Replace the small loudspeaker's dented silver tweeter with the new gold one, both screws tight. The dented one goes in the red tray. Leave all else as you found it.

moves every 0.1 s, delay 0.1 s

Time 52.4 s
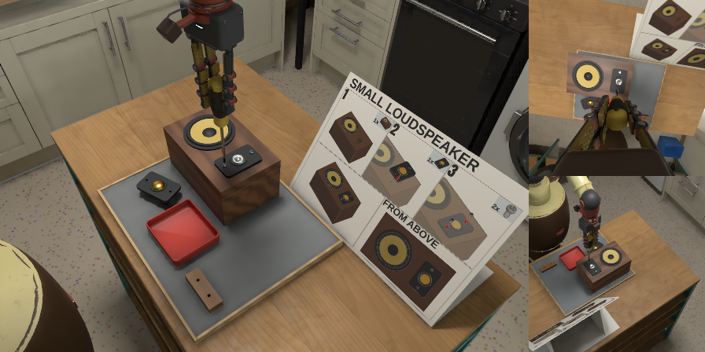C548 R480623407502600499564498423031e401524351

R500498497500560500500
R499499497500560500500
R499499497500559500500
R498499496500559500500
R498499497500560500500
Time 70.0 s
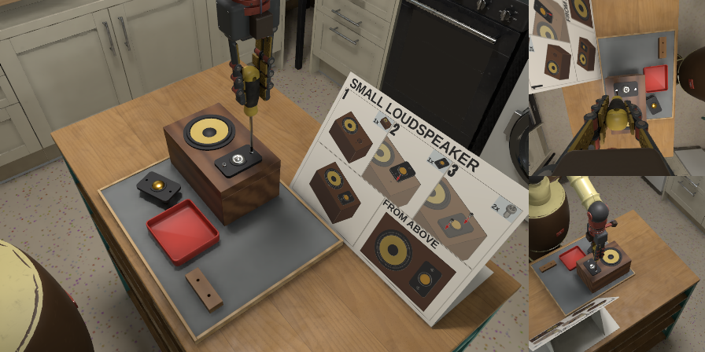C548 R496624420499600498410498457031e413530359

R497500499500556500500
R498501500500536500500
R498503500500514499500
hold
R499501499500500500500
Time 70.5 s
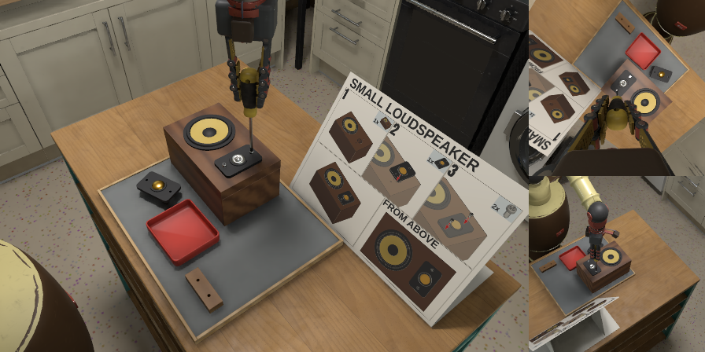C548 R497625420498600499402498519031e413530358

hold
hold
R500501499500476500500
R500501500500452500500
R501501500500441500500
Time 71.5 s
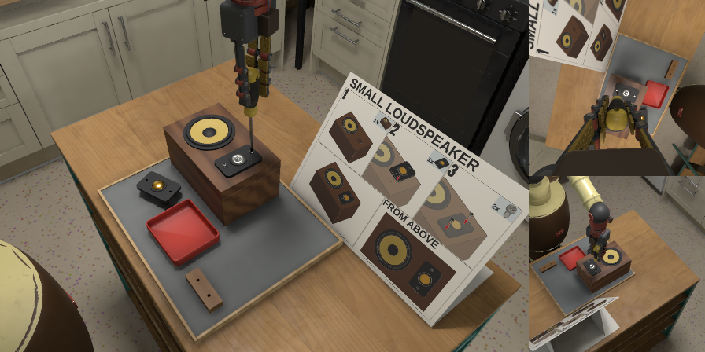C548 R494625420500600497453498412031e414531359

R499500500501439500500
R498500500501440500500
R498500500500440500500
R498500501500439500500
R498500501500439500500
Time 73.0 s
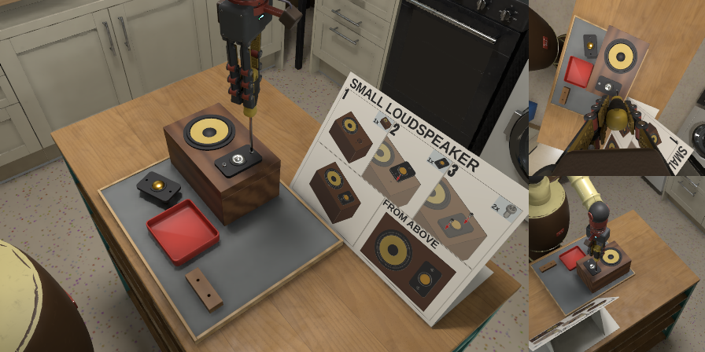C548 R498625416499600502541498591031e413530359

R499493499500489499500
R499492500500521500500
R499494500500545500500
R499497500500557500500
R499498501500559500500
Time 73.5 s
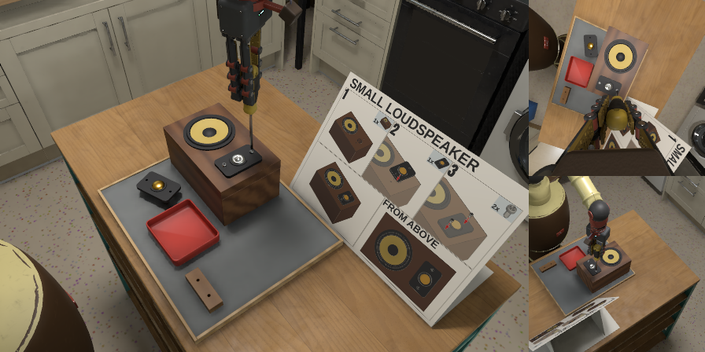C548 R498623415500600502559498581031e413530359

R499498501500559500500
R500498501500559500500
R501498500500560500500
R501499500500560500500
R501499499500559500500
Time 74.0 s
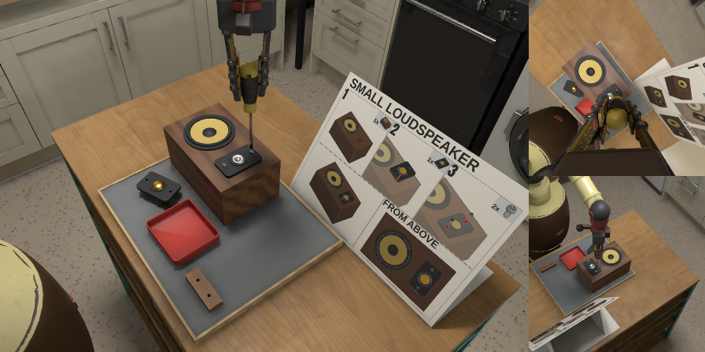C548 R494623416502600501599498487031e413530359

R501498499500559500500
R501498498500560500500
R501498497500560500500
R501498497500559500500
R500498497500559500500
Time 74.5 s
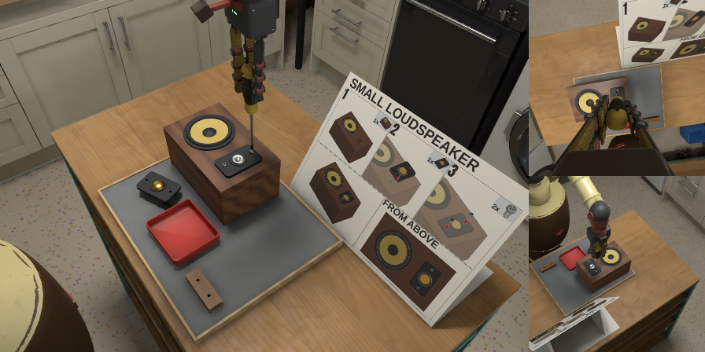C548 R493623418502600499537498407031e414530359

R499499497500560500500
R498499497500560500500
R498499497500559500500
R498499497500559500500
R497499497500560499500
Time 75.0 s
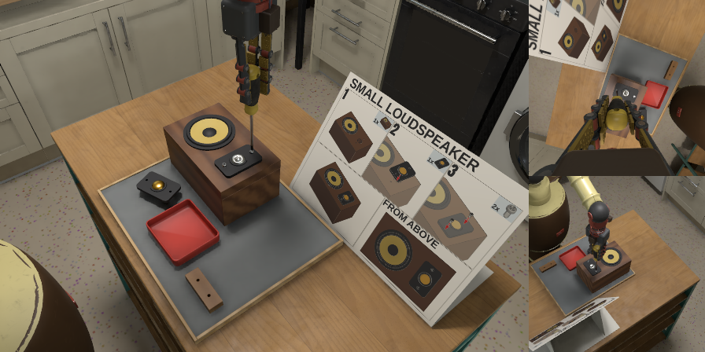C548 R495624420499600497436498423031e414530359

R497499497500560499500
R496499498500560500500
R497500499500556500500
R498502500500536500500
R499504500
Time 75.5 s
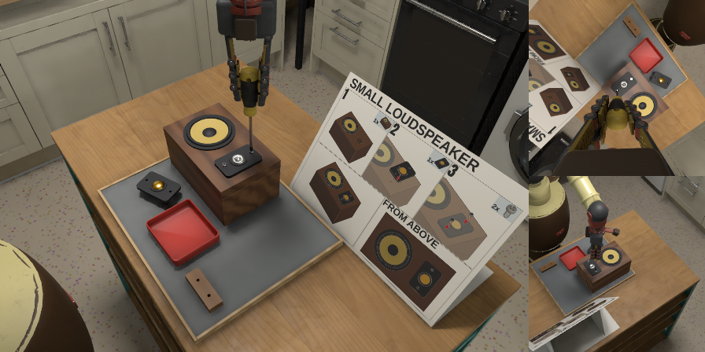C548 R497624420498600499401498515031e413530358

R499503499
hold
hold
R500501499500476500500
R501501500500452500500
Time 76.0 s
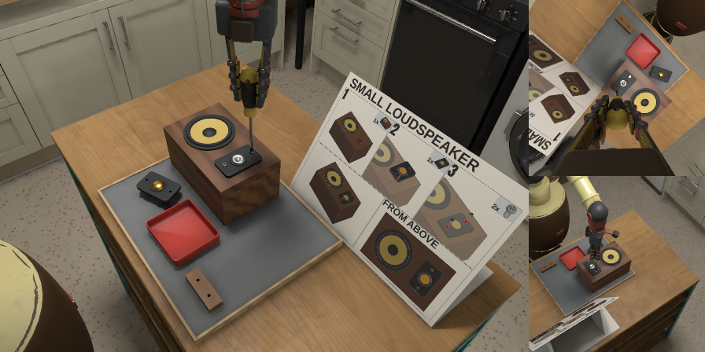C548 R497625420498600499401498517031e413530358

R501501500500441500500
R500500501500440500500
R499500501500439499500
R499500501500439499500
R499500501501439500500
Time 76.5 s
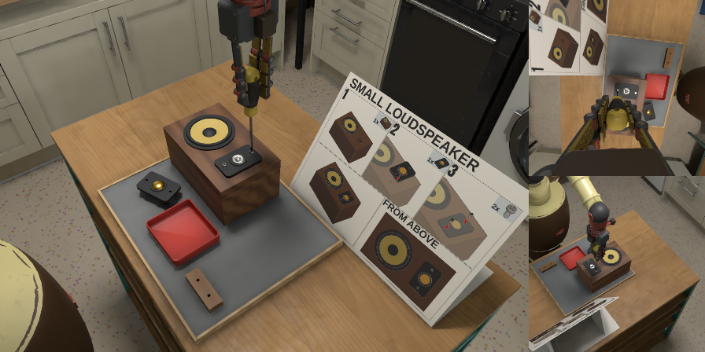C548 R494625421500600497436498424031e414530359

R499500501500440500500
R498500501500440500500
R498501501500439500500
R498501500501439501500
R498501500500439501500
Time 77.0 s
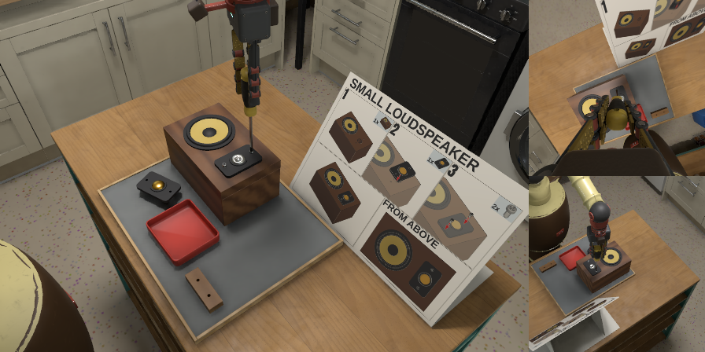C548 R493625418503600498536497407031e413530359

R498501500500439501500
R497501500500439500500
R497500499500440500500
R497500499500439500500
R497500498500439500500
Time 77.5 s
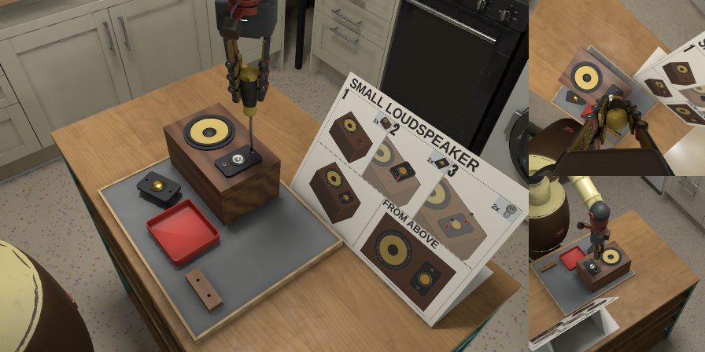C548 R494625415502600501599498487031e413530359

R498500498500439500500
R498500498500440500500
R498500498500439500500
R498500498500439500500
R499499497500443500500
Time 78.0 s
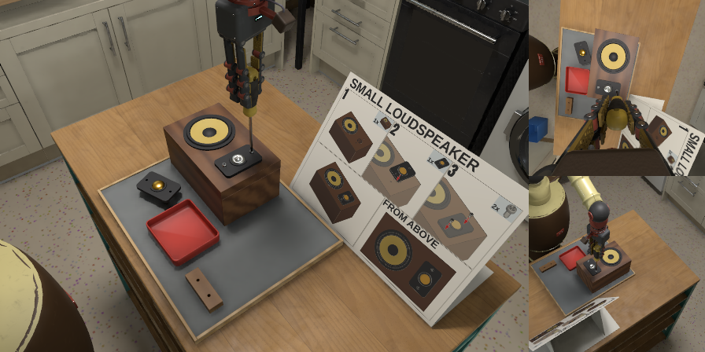C548 R497625415500600502559498581031e413530359

R499496498500463500500
R499492499500489500500
R499491500500521499500
R498494500500545499500
R498498500500557500500
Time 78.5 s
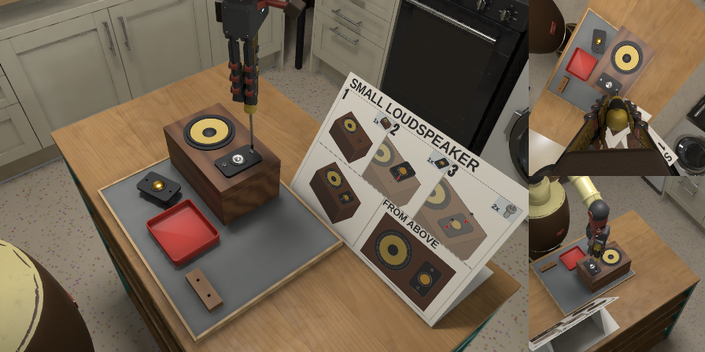C548 R498623416500600502541498591031e412530358

R500499501500559501500
R501499502500560501500
R501499501500560500500
R500498500500559500500
R500498499500559500500
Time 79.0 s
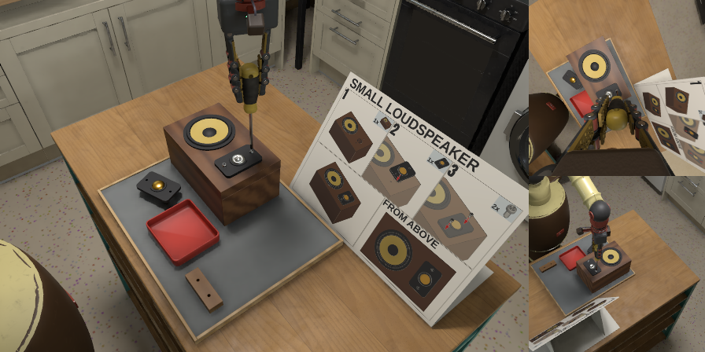C548 R495623416502600502600498509031e413530359

R501498499500559500500
R502498499500560500500
R501498498500560500500
R500498498500560500500
R500498497500559500500
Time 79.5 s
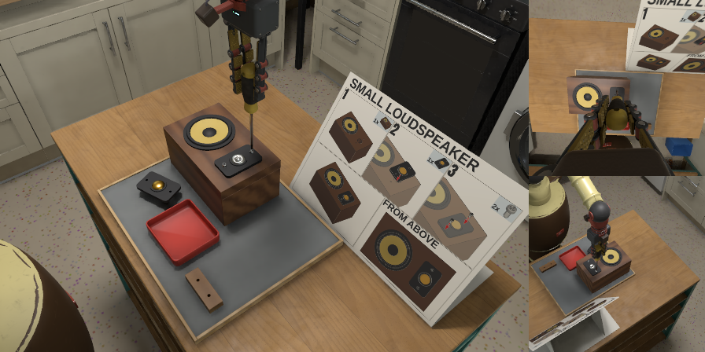C548 R493623418502600499555498417031e413530359

R500498497500559500500
R500499497500559500500
R499499497500560500500
R499499497500560500500
R498499497500560500500
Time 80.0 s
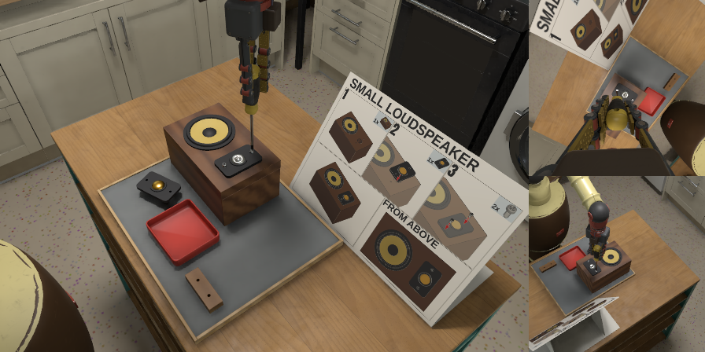C548 R494623420500600498454498411031e414530359

R497499497500559500500
R497499498500559500500
R497498498500560500500
R497499499500556500500
R497501499500536499500
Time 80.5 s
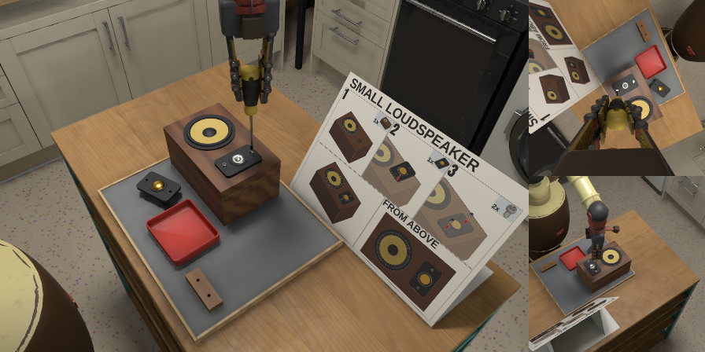C548 R497624420498600499400498498031e413530358

R498503499
R499502499500502500500
hold
hold
hold
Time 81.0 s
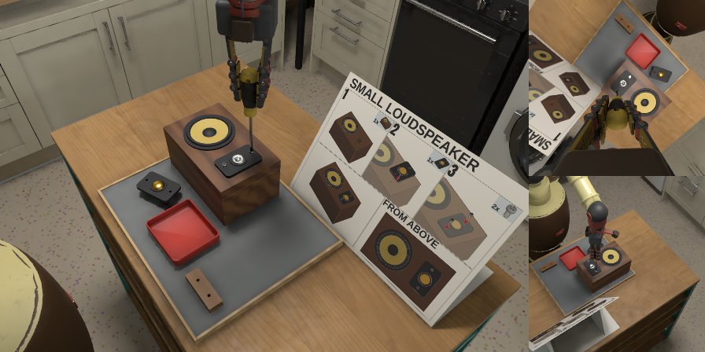C548 R497625420498600499402498519031e413530358

R500500500500476499500
R501500500500452499500
R501500501500441500500
R501500501500440500500
R500500502500440500500
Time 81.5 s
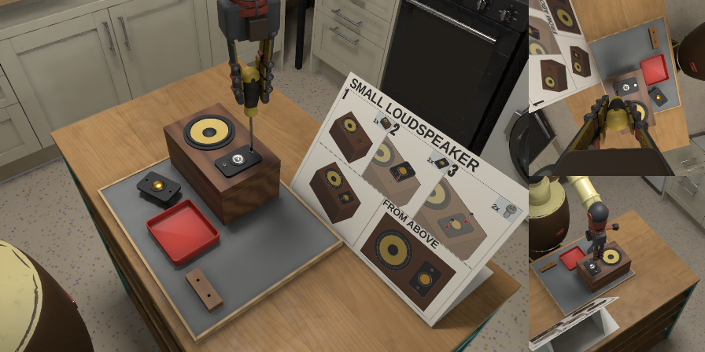C548 R496625421498600498410498457031e414530359

R499500502501440499500
R499500501501439500500
R499500501501439500500
R498500501501440500500
R498500501501440500500
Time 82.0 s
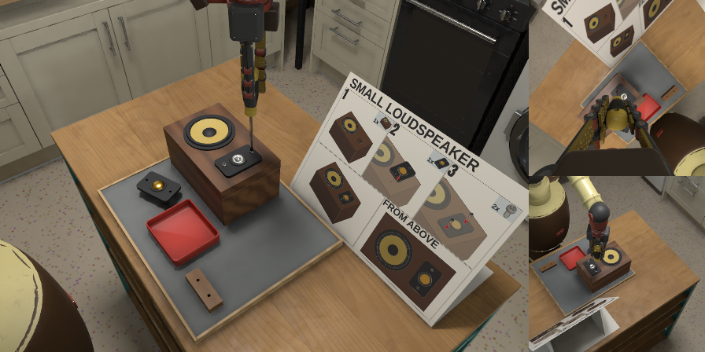C548 R493625419501600498494498400031e414531359

R498500501500439500500
R498500501500439500500
R497500500500440500500
R497500500500440500500
R497500499500440500500
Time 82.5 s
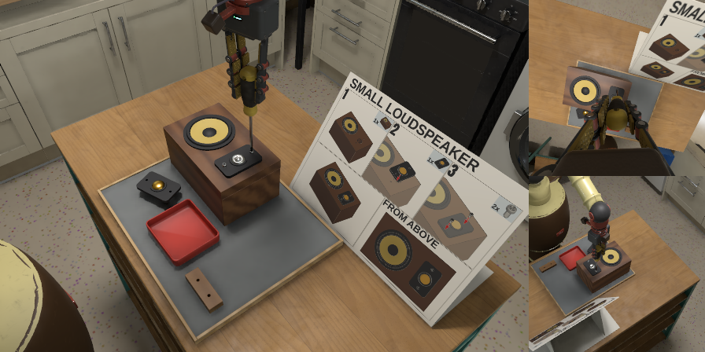C548 R493625416503600500585498447031e413530359

R498500499500439500500
R498500499500439500500
R498500499500440500500
R498501498500440500500
R498501498500440500500
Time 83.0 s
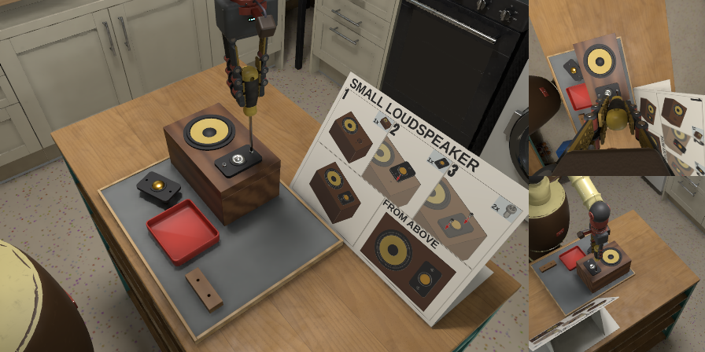C548 R496625415501600502587498549031e413530359

R499501498500439500500
R499500498500443500500
R499496498500463500500
R498492499501489499500
R498491500501521499500
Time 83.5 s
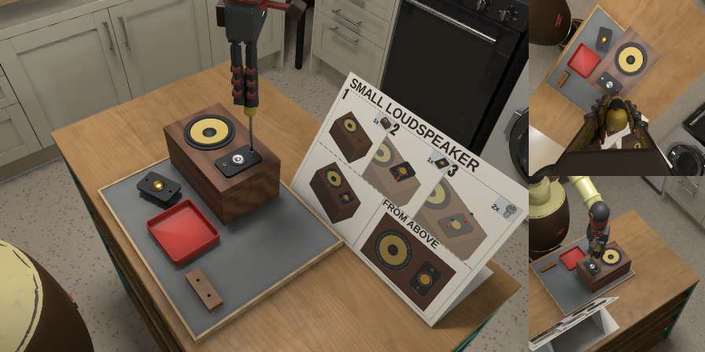C548 R498625417498600502520499598031e413530359

R498494500500545499500
R498498500500557500500
R500499501500559500500
R500499502500560500500
R501498501500560500500
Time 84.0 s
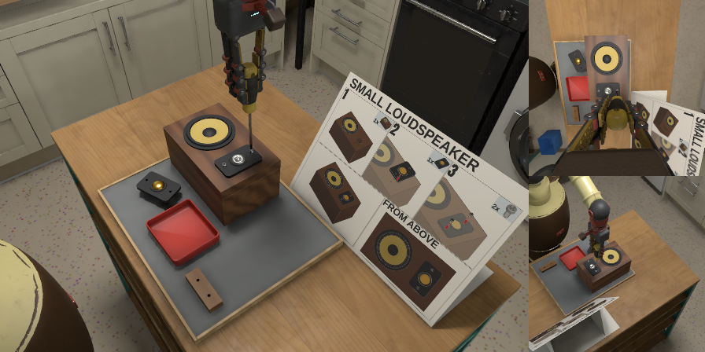C548 R496623415501600502592498540031e412530359

R501498501500559500500
R501498500500559500500
R501498499500560500500
R501498499500560500500
R501498498501559500500
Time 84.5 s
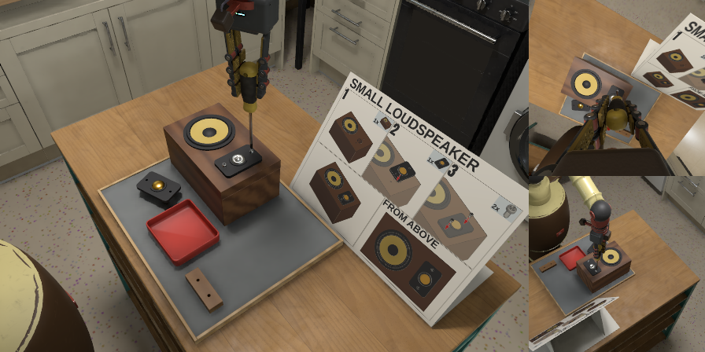C548 R493623417502600500585498447031e413530359

R501499497500559500500
R501499496500560500500
R500498497500560500500
R499498497500560500500
R499499497500559500500
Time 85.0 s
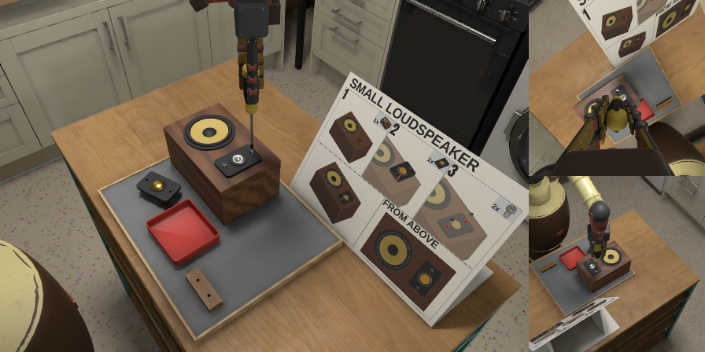C548 R494623420501600498484498401031e414530359

R499499496500559500500
R498499497500560500500
R497499497500560499500
R497499498500559499500
R497499498500559500500
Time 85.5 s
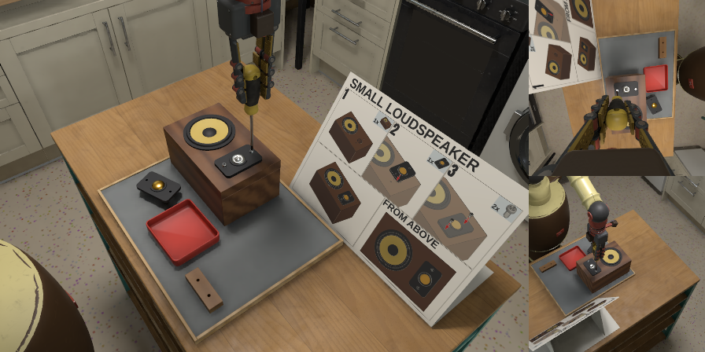C548 R496624421499600498410498457031e413530359

R497500498500556500500
R498502499500536500500
R498503499500514500500
R499502499
hold
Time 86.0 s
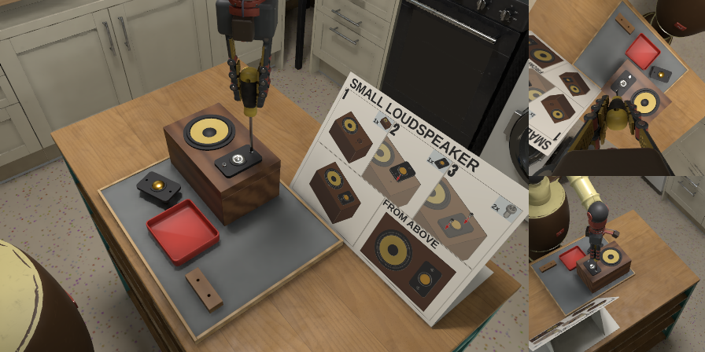C548 R497625420498600499402498519031e413530359

R499501499
hold
R499501499500496500500
R500501500500476500500
R500501500500454500500
R501501501500442500500
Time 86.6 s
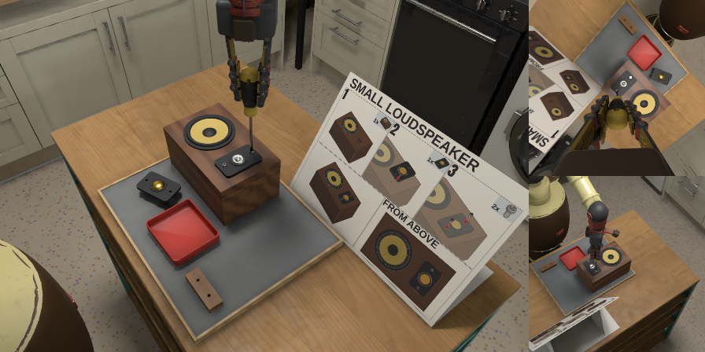C548 R497625420498600499400498507031e413530359

R500501501500440500500
R500501502501439500500
R499501502501439500500
R499501502501439500500
R498501502501440500500
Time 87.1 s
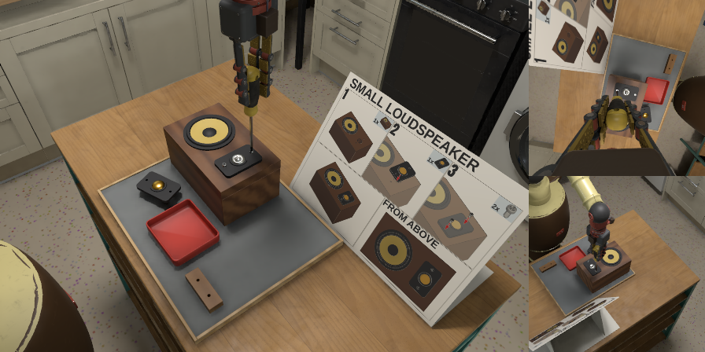C548 R494625421500600497444497417031e414531360

R498501501501440500500
R498501501501439500500
R498501501501439501500
R498501501501439501500
R498501500501439501500
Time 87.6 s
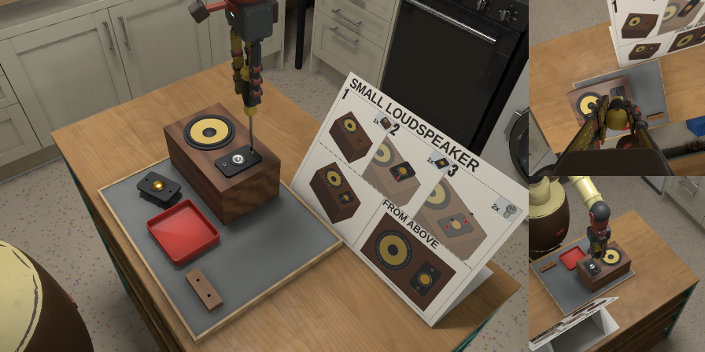C548 R493625418502600498546497411031e414531360

R498501500501439500500
R498501499501439500500
R497501499500440500500
R498501499500440500500
R498501499500439500500
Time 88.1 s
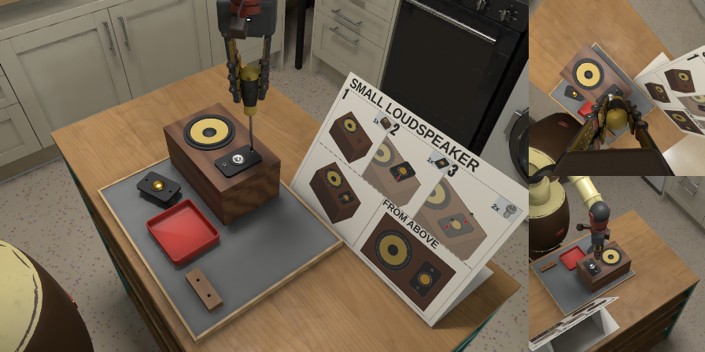C548 R495625415502600501600498497031e414530359

R498501498500439500500
R498500498500439499500
R498500498501439499500
R499500498501443499500
R500496499500463500500
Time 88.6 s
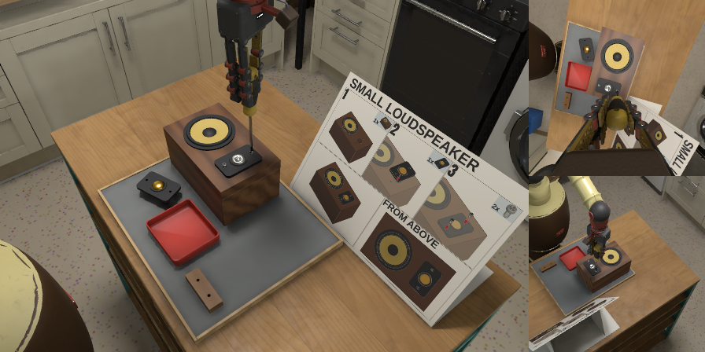C548 R498625416499600502550499587031e413530359

R499493499500489499500
R499492500500521499500
R497495500501545499500
R498497501501557500500
R499498501500559500500
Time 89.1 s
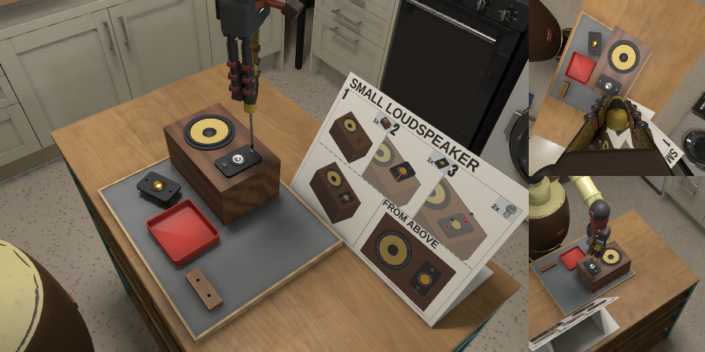C548 R498623416500600502550498587031e412530359

R500498501500559500500
R501499501500559500500
R501498501500560500500
R501498500500560500500
R501498499500559500500
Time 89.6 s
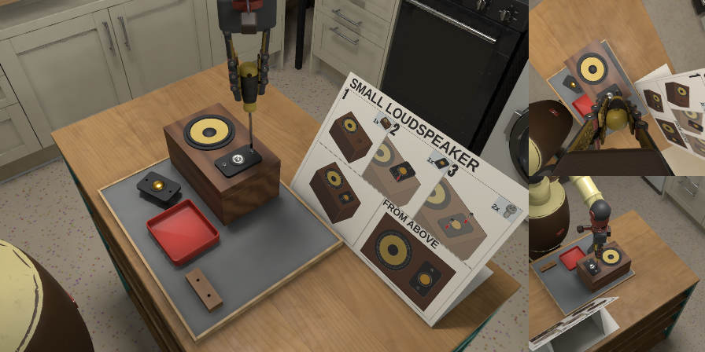C548 R495623416502600501600498498031e413530359

R502498498500559500500
R502498498500560500500
R501498498500560500500
R500498498501559500500
R500498497501559500500
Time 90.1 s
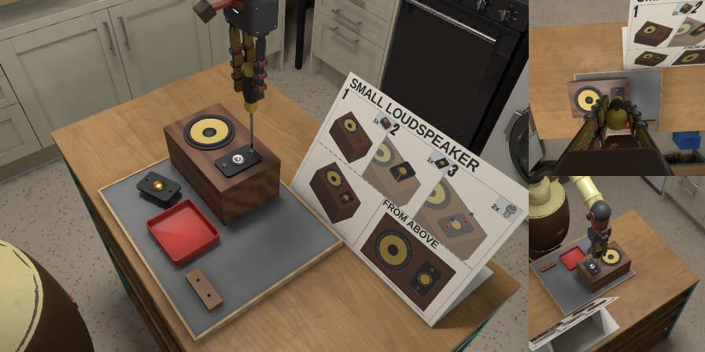C548 R493623418502600499546498411031e414531360

R499499496500560500500
R499499496500560500500
R499499497500559500500
R498499497500559500500
R497500497500560500500
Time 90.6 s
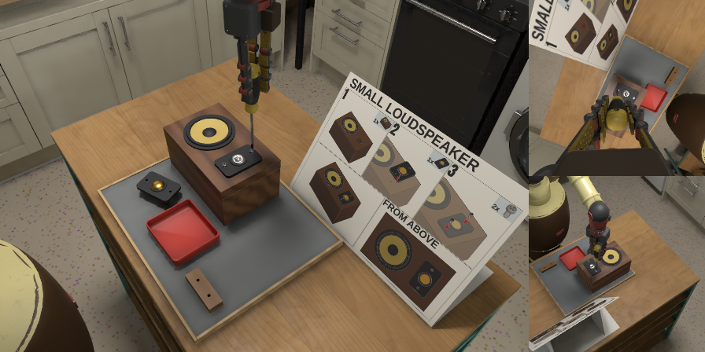C548 R495623421500600498445498417031e414530359

R496499497500560500500
R496499497500559500500
R496499498500555500500
R497502499500536500500
R498504499
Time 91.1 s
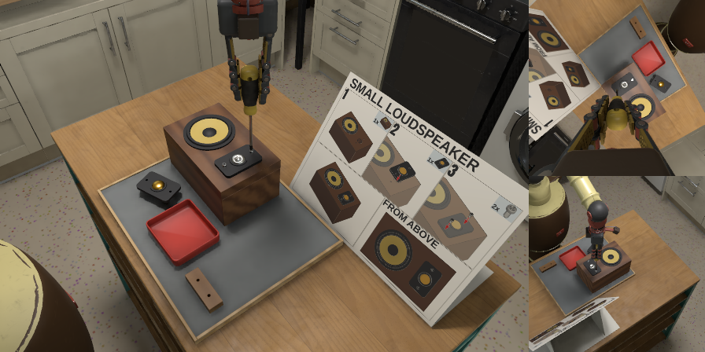C548 R497624420498600499400498507031e413530358

R499503499500503500500
hold
hold
R500501500499475500500
R501501501499451500500
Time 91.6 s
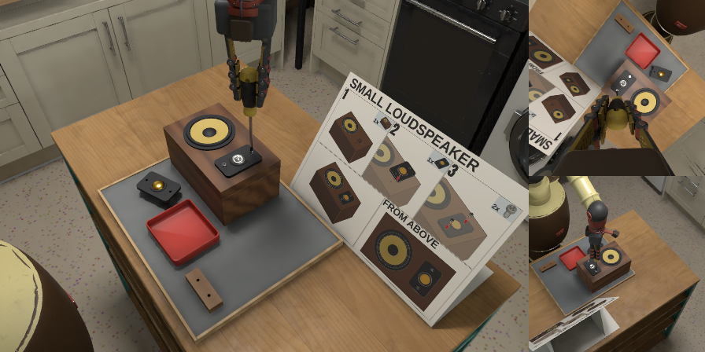C548 R497625420498600499402498520031e413530358

R501501501500439500500
R500501501500438500500
R500501501501438500500
R499501502501438500500
R499501502501438500500
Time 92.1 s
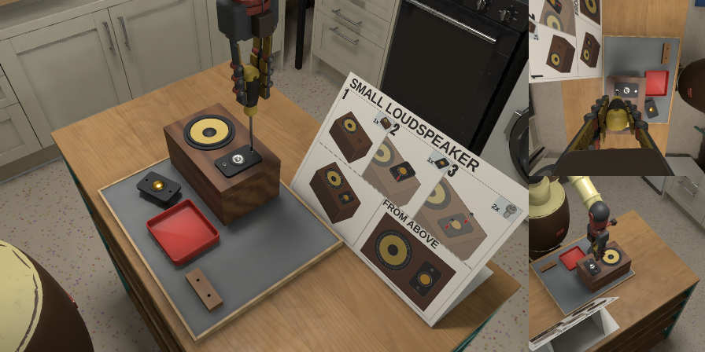C548 R495625421500600497429498430031e413530359

R498501502501438500500
R498501501501438501500
R498501501501438501500
R498501501501439501500
R497501500501439501500
